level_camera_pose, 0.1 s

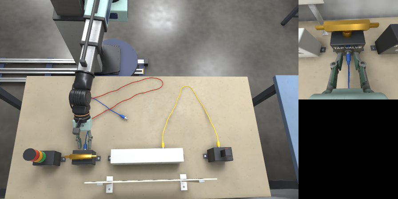R -227 1010 144, 2 65 -76, -100 0 -3, 32. Camera 1073, 6 94 34, 100 -6 0
R443753286502565424400500497032

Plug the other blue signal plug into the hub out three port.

R444750287503565424400500496032
